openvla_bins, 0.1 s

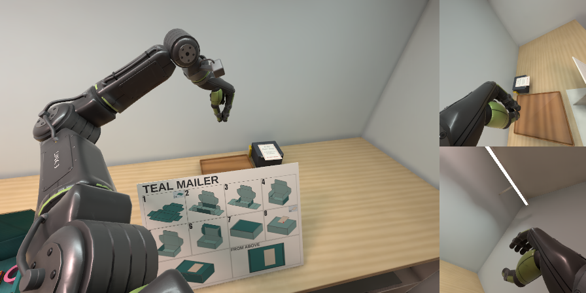R 506 232 50, 14 -17 98, 7 -98 -18, 44, tips 14 17 124, 21 77 125, 4 77 125, -12 77 122, -27 80 109. L 6 -89 582, 0 81 58, -76 38 -52, 0, tips 15 -40 124, 24 -51 126, 6 -51 126, -10 -40 66, -21 -39 60. Base. Head 49 36. Camera 1457, 0 -81 -58

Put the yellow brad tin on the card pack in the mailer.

126 128 127 128 128 128 119 128 128 128 128 128 128 128 128 128 128 128 128 128 128 128 126 128 128 128 128 128 1 129 126 127 127 130 127 128 129 127 128 128 128 128 128 128 137 124 125 128 128
